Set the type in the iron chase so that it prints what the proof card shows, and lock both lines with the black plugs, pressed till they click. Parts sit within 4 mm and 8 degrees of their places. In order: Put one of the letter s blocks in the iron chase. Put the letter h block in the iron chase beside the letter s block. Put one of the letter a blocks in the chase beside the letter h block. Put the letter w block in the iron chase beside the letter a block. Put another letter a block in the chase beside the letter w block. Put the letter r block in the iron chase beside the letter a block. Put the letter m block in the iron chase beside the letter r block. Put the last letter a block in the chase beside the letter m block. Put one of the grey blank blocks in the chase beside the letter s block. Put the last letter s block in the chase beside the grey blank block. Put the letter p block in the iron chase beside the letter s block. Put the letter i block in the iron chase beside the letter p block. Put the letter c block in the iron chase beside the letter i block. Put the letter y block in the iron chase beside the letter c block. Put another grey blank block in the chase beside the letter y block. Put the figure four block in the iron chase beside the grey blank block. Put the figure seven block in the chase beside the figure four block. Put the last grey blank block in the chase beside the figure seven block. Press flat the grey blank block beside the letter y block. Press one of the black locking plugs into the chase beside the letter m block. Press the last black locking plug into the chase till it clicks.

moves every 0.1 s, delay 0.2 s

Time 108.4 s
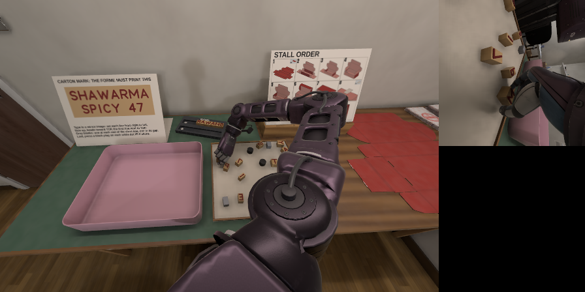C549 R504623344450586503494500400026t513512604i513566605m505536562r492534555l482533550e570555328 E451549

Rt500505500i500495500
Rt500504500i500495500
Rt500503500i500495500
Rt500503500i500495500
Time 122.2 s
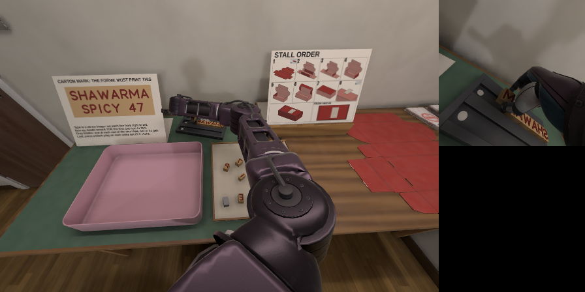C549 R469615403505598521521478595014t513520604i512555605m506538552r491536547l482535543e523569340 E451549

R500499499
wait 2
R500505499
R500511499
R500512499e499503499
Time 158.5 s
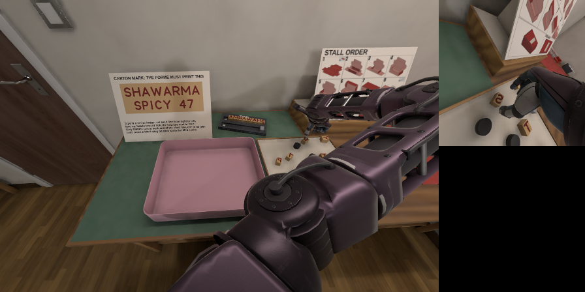C549 R604612369500600499585501552027t512512604i513566605m506537562r491534555l482533550e594532299 E451549

hold
hold
R499501500
R498508502500499500500
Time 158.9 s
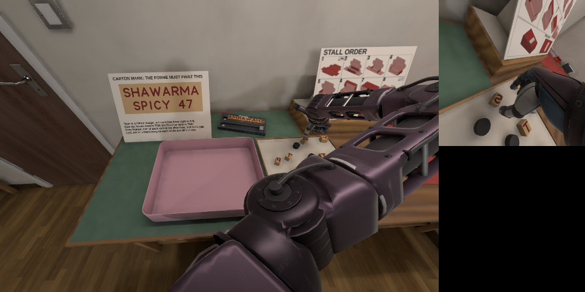C549 R604611369500600500585501552027t512512604i513566605m506537562r491534555l482533550e593532298 E451549

R498515504
R498519503
R498519501
R498517500
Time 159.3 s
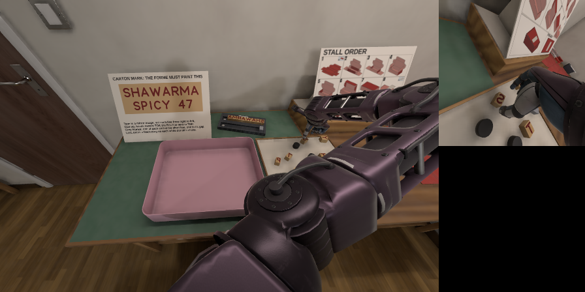C549 R604614370500600499585501553027t512512604i513566605m506537562r491534555l482533550e593534300 E451549

R498513500501499499500
R498508500
hold
hold
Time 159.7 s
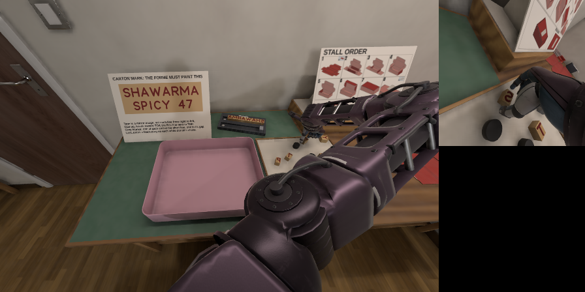C549 R603621370500600500585500553027t512512604i513566605m506537562r491534555l482533550e592537303 E451549

hold
Rt500505500i500495500
hold
Rt500505500i500495500
Rt500504500i500495500
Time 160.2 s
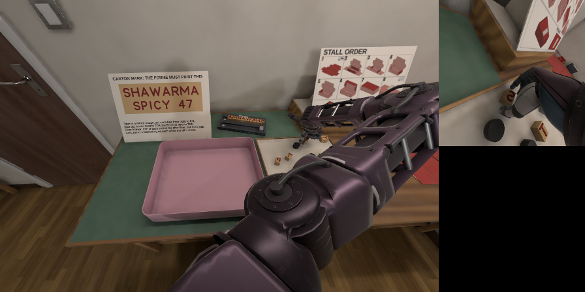C549 R603622370500600500584500554026t512512604i513565605m506537562r491534555l482533550e592537303 E451549

Rt500504500i500495500
Rt500504500i500495500
Rt500504500i500495500
Rt500501500i500499500
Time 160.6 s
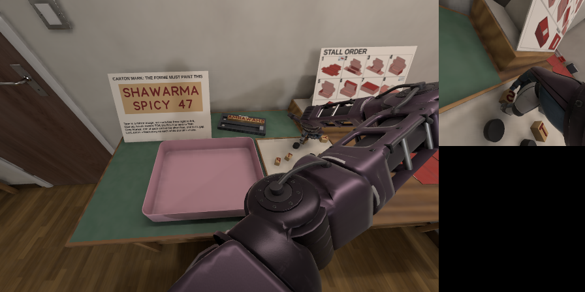C549 R603622370500600500584500554017t512518604i513559605m506537562r491534555l482533550e592537303 E451549

Rt501507498i501492498m500500499l500500499
Rt501514496i502486495m500500497r500500498l501500498
Rt502518495i503482494
Rm500500497r500500498l501500498
R499491499t501518495m500500497r500500498l501500498
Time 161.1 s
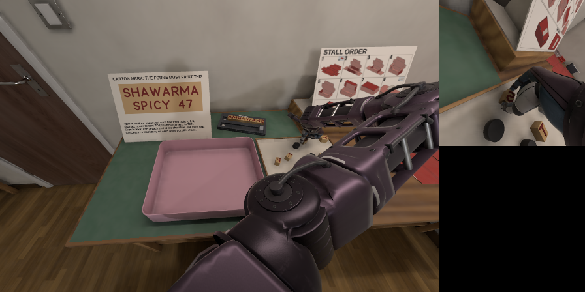C549 R603622370500600500584500554014t513520604i513556605m506537561r491534555l482533549e592537303 E451549

R499478499r500500498
R498467499m500500497r500500498l500500498
R495462501500498500500
R487472504500495499500t502518495m500500498r500500498l500500498
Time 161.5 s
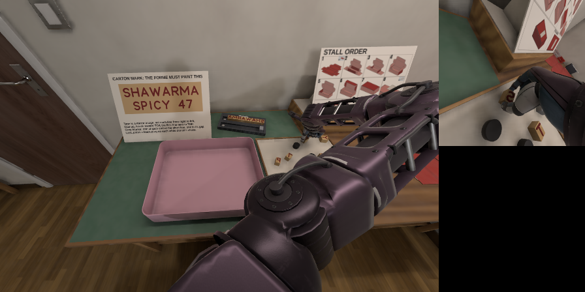C549 R603619370500600500584500554013t512520604i514556605m506537557r492534552l483533547e592535302 E451549

R477488508501490498500m500500498r500500498
R463502513503485497500
R449508518504479496500m500501498r500501498l500501499
R438509522505475495500
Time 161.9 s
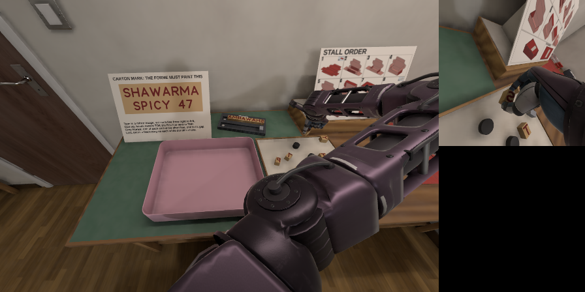C549 R599608372501600501581498559013t512521604i514556605m506537555r492534550l482533545e593531299 E451549

R431507523507472495500
R432505523507471495500
R438504522507473496500t503518495r500501499l500501499
R449505520506477498500
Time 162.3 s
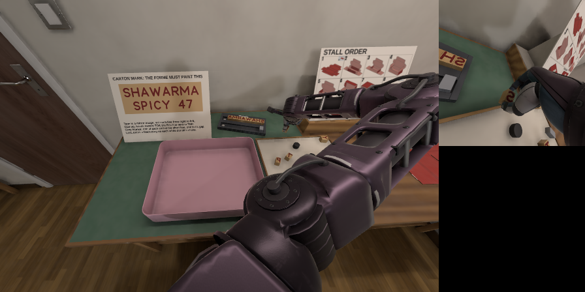C549 R577611380506599509558489581014t512521604i514556605m506538553r492535548l482534544e590535306 E451549

R459506517506482499500
R470506512504487499500
R481505507503492500500
R490503503501495500500
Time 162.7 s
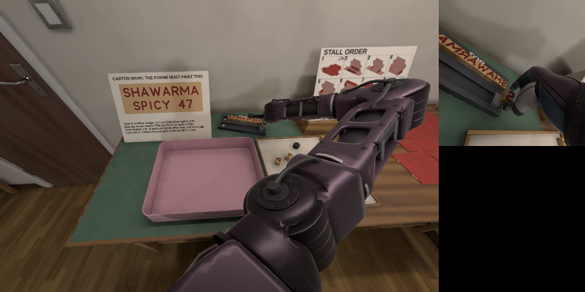C549 R556613388506598519528480594014t513520604i514556605m506538553r492536547l482535543e585540313 E451549

hold
hold
hold
hold
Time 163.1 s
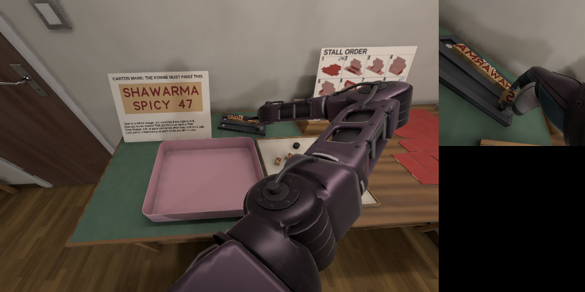C549 R551615390505598521520478595014t513520604i514556605m506538553r492536547l482535543e584542316 E451549

hold
R500500499
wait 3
R498505499
R498510499
R498512500
R499510500
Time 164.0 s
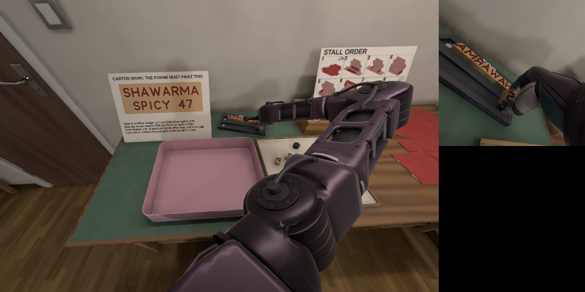C549 R551616390505598522520478595014t513520604i514556605m506538553r492536547l482535543e584542316 E451549

R498505498
R498502496
R500501498497501501500
R500501500493501501500
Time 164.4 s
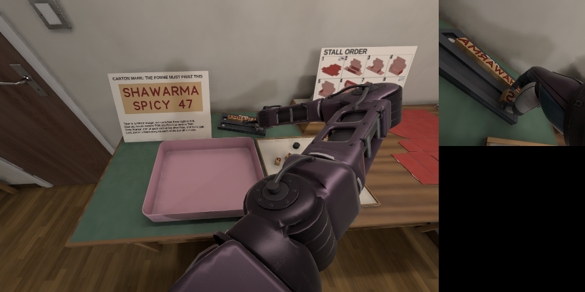C549 R551620390505598522520478595014t513520604i514556605m506538553r492536547l482535543e583544317 E451549

R500501501490500502500
R499501501490500502500
R499502502489500503500
R500502503489500502500
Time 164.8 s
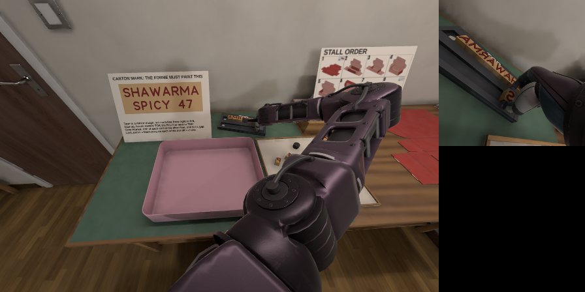C549 R551620390503599514521486597013t514522604i513557605m506538553r492536547l482535543e582544317 E451549

R502502502492500502500
R505502500
hold
hold
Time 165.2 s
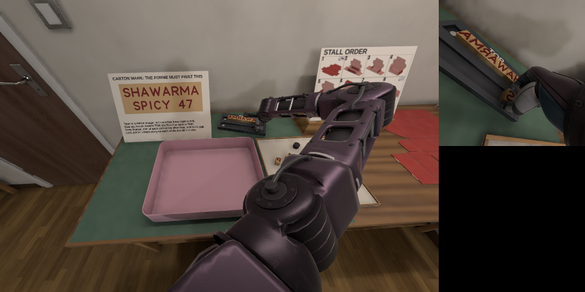C549 R551621391500600500521500598013t514522604i513557605m506538553r492536547l482535543e581544319 E451549

hold
hold
R500499500t501508498i501491498
R500498500t500501500i500499500
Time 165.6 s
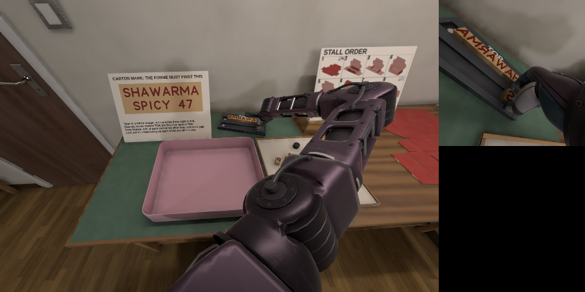C549 R552622391500600500522500598013t514522604i513557605m506538553r492536547l482535543e581544319 E451549

Rt500498500i500502500
Rt500496500i500504500
R499498499t500492500i500509500m500499502r500500501l500500501
R499496499t500492500m500499505r500499504l500499503
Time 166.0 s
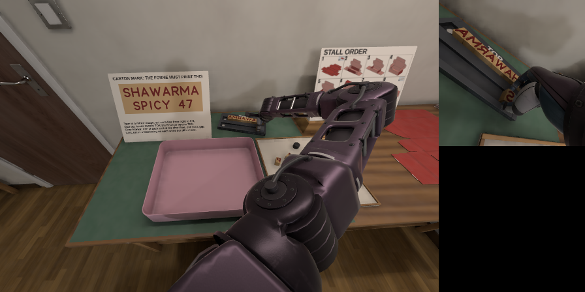C549 R553621391500600500522500598015t513520604i513558606m506538553r492536547l482535543e581544319 E451549

R499485499t499495500m500498506r500499503
R499474499i499501500m500499506r500499505l501499504e507496492
R500474497m500500505r500499504l500500503
R500483493r500499504
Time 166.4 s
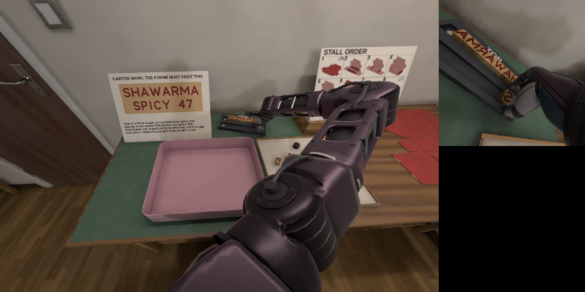C549 R552619391500600500522500598027t513512604i513566606m506536557r492535550l482534545e582543318 E451549

R503492483500501500500r500500502
R506494472500502500500l501499502
R511494457500504500500r500500501
R514493446500505500500
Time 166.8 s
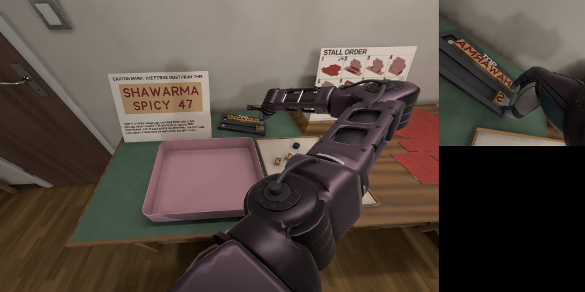C549 R553612388500600500522500598027t513512604i512566606m506536562r492534555l482534548e585541314 E451549

R515497438500506500500
R515502435499506500500
R514505439499505500500
R512506446499505500500e512493464
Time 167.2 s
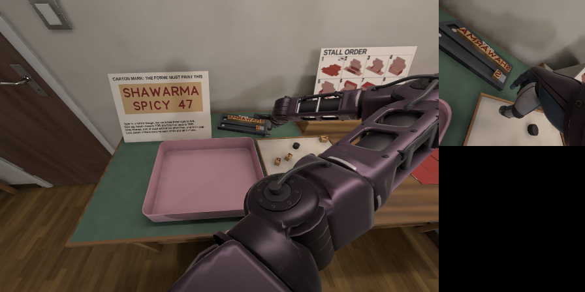C549 R559610365500600501529499596027t513512604i512566606m506536562r492534556l482533550e593531297 E451549

R509506456499504500500e510498469
R506505466499503500500e507499476
R503503477499502500500e503498486
R501502486
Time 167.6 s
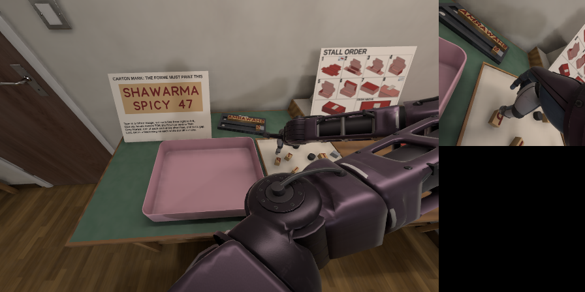C549 R564612347500600501535499594027t513512604i512566606m506536562r492534556l482533550e597529287 E451549

hold
R499500498
hold
hold
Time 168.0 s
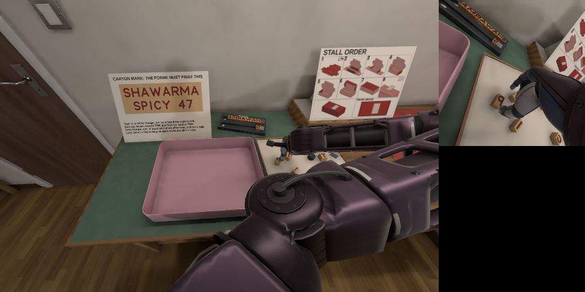C549 R565613340500600500536500593027t513512604i512566606m506536562r492534556l482533550e598529282 E451549

R499512500
R499523500500501500500
R499525500
R499517500
R499508499
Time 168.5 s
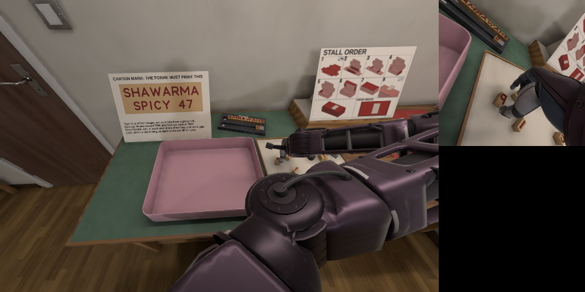C549 R565617340500600500537500593027t513512604i512566606m506536562r492534556l482533550e599532285 E451549

R499503499
hold
hold
hold
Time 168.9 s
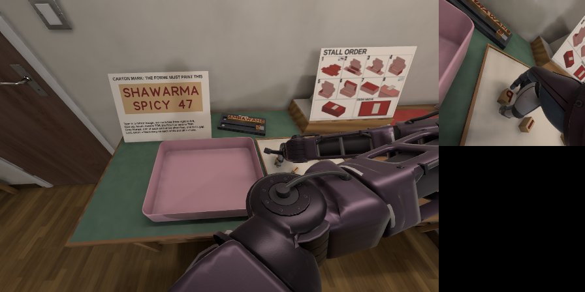C549 R565622340500600500537500593027t513512604i512566606m506536562r492534556l482533550e599535286 E451549

hold
Rt500505500i500494500
hold
Rt500505500i500494500
Rt500504500i500494500
Rt500504500i500494500
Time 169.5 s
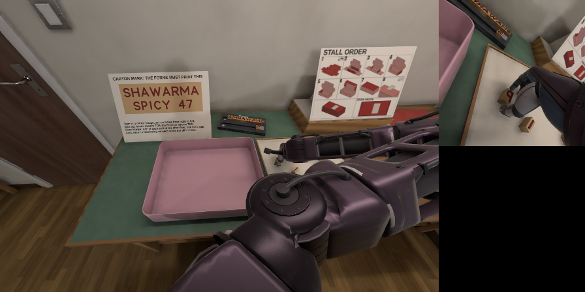C549 R565622340500600500537500593022t513515604i512562606m506536562r492534556l482533550e599535287 E451549

Rt500504500i501494500
Rt500501500i500498500
Rt500506499i501492498r500500499
Rt501513497i502486496m500500497r500500498l500500498
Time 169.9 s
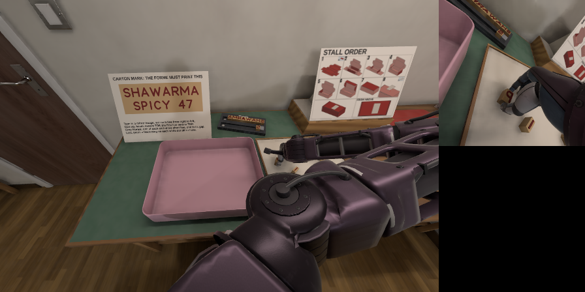C549 R565622340500600500537500593015t513518605i513556606m506536562r492534556l482533550e599535287 E451549

Rt501518495i503481493r500500497
R498497500
R499485500t502519495i503481494m500500497r500500498l501500498
R499474500i503482494r500500498
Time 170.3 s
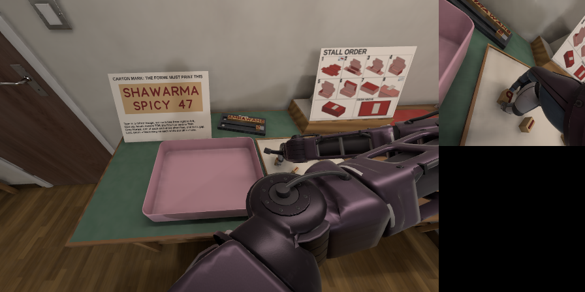C549 R565622340500600500537500593014t513519604i513555605m506537560r492534554l482533549e599535287 E451549

R498474502m500500497r500500498l501500498
R496482506501499499500
R492488517502498499500m500500497r500500498l500500498
R488490528503497498500
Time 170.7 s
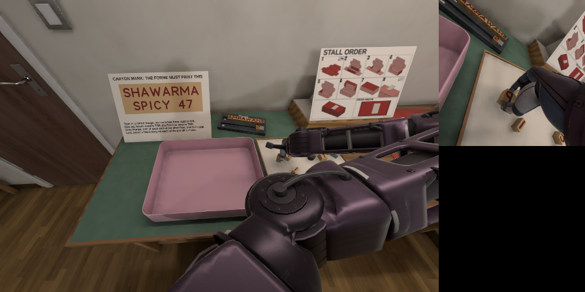C549 R565614340500600500537500593014t513519604i513554605m506537557r492533551l483533547e598530284 E451549

R483488542505496498500
R479486552507495498500m500501498r499501498l500501499
R477488560508494498500
R477493563508494497500
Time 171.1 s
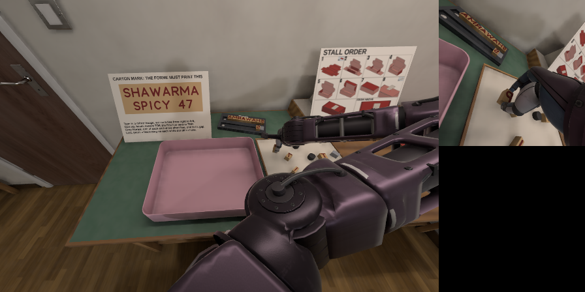C549 R560609353502600505533495594014t513519604i513554605m506537554r492533550l483533545e595531293 E451549

R478505561508494497500
R480516555508495498500r500501499l500501499
R483519545507496499500
R486516534506497499500
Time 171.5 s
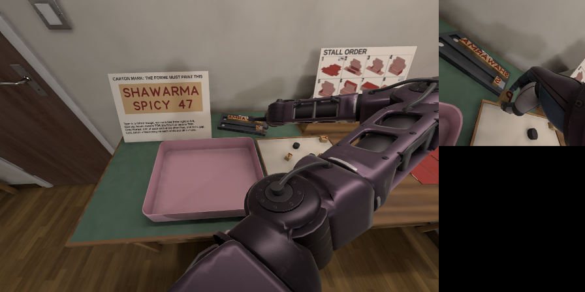C549 R553607375504599513526486596014t513519604i513554605m506538553r491534548l482534544e590537306 E451549

R490510522504498499500
R494507512503498499500
R498503505
hold
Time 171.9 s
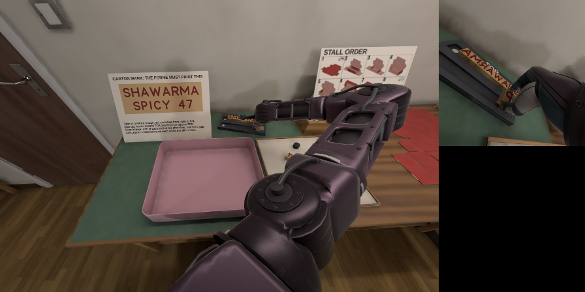C549 R547614390504598521521479595014t513519604i513554605m506538553r492535547l482535543e583545317 E451549

hold
hold
R500505500
R500511500500501500500
R499512500
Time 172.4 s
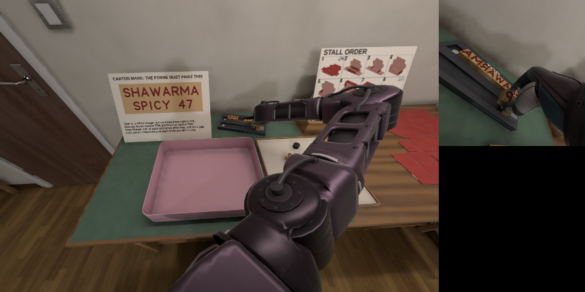C549 R547615391505597522520478595014t513519604i513554605m506538553r492535547l482535543e583545317 E451549

R498509499
R498505497
R499502496
R499501498496500500500
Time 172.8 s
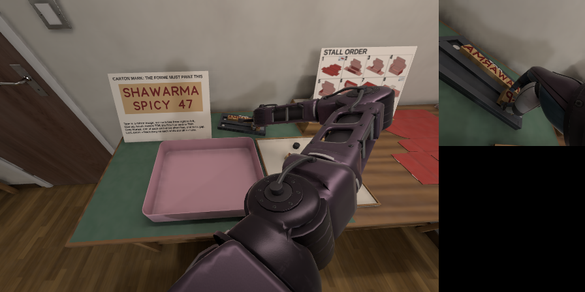C549 R547619391505597522521478595014t513519604i513554605m506538553r492535547l482535543e582546318 E451549

R500502500492500501500
R500502501490500502500
R500502501490500502500
R500502502489500503500
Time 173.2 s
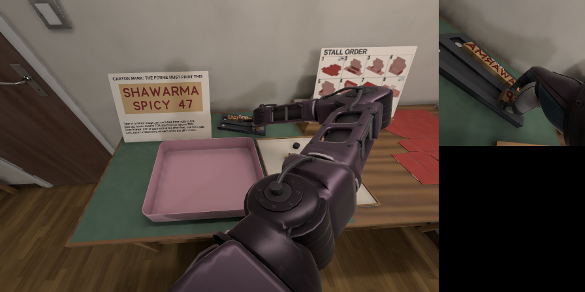C549 R547620391504598517521482596013t513520604i512555606m506538553r492535547l482535543e581546319 E451549

R500502503489500503500
R502502501492500502500
R505502499
hold
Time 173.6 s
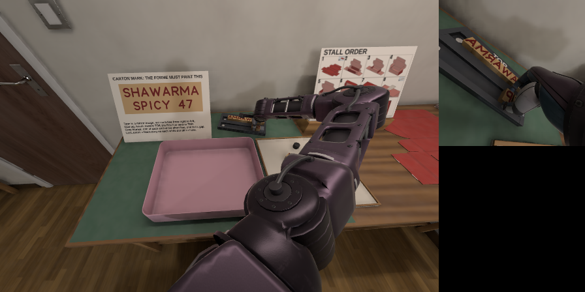C549 R547621392501600503521497598013t513520604i512555606m506538553r492535547l482535543e580547320 E451549

R503500499
hold
hold
hold
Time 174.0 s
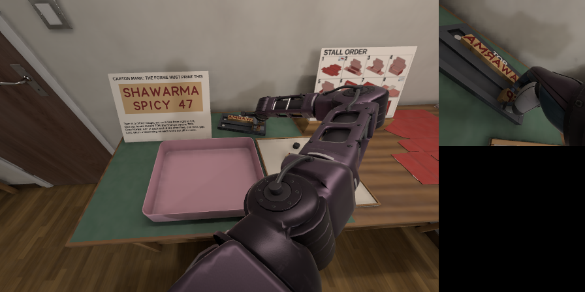C549 R548621392500600500521500598014t514520604i512555606m506538553r492535547l482535543e580547320 E451549

R500499499t500509498i502490497
R500498499t499500500i500500501
Rt500498500i500502500
R499498499t500496500i499504500
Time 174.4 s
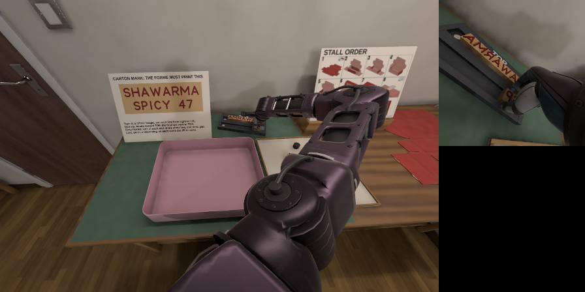C549 R549621392500600500521500598014t514520604i513555606m506538553r492535547l482535543e580547320 E451549

R499498499t500491500i500511499m500499502r500500501l500500501
R499495499t499491500m500500505l500499503
R499486499t499496500i500507500m500500505r500499505l500499502
R499477498t499500500i500501500m499500505r500499504l500498504
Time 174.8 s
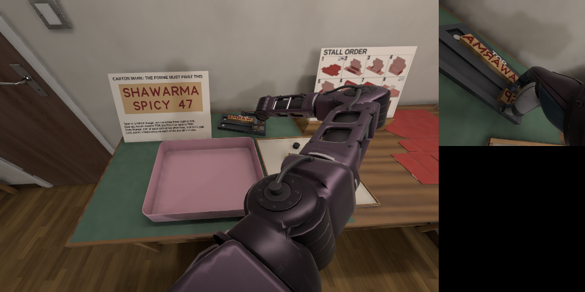C549 R549620391500600500521500598027t514512605i512565606m506537555r492535548l482535544e581546320 E451549

R500477496m499500505l500500503
R503484493500502500500m500499504r500500502
R507492484500505500500t500501500l501500501e510495488
R512496473500508500500m500500501r500500502l500500501
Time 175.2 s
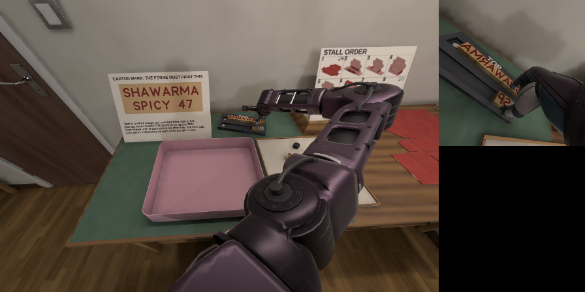C549 R549613390500600500522500598027t513512605i512566606m505537561r492534552l482534548e583544317 E451549

R518498460500512500500l500500501
R523499450500516500500r500500502l500500501
R527499442500518500500
R530500436499520500500e519483461
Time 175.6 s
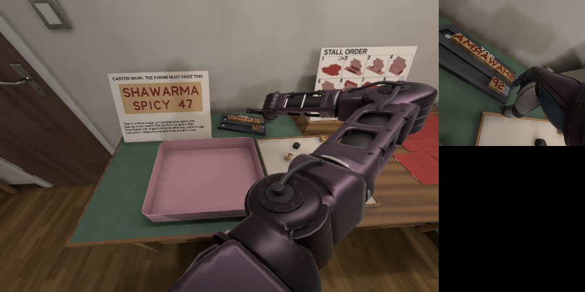C549 R555612379500600500534499594027t513512605i512566606m505537562r492534554l482534549e587541311 E451549

R532500433499520500500e518483457
R532499433499520500500e516484454
R530499438499519500500e512485456
R526500444499517500500e506482462
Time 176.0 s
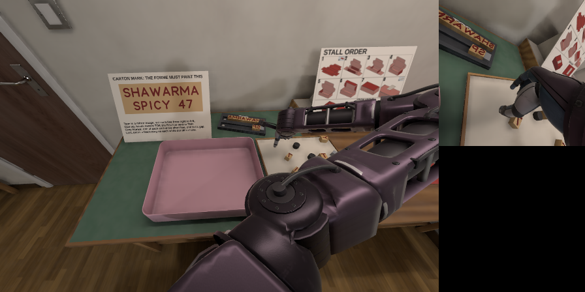C549 R567612354500600501557499582027t513512605i512566606m505537562r492534555l482533549e595534296 E451549

R521502455499514500500e500480474
R516502466499511500500e499485481
R510503478499508500500e499490490
R504502486e498493497
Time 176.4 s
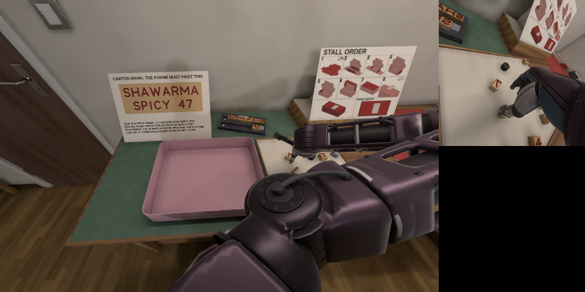C549 R577612334500600501574500568027t513512605i512566606m505537562r492534555l482533549e598526281 E451549

hold
R499500498
hold
R499500500500501500500
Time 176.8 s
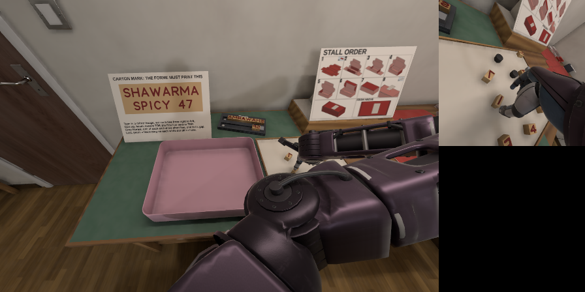C549 R579613329500600500577500564027t513512605i512566606m505537562r492534555l482533549e597523278 E451549

hold
hold
R499512501
R499524501
R499526502500500499500
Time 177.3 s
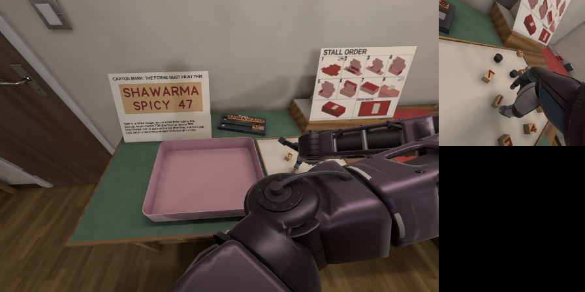C549 R579613329499600500578500563027t513512605i512566606m505537562r492534555l482533549e597524278 E451549

R499519501
R499509500
R498503499
hold
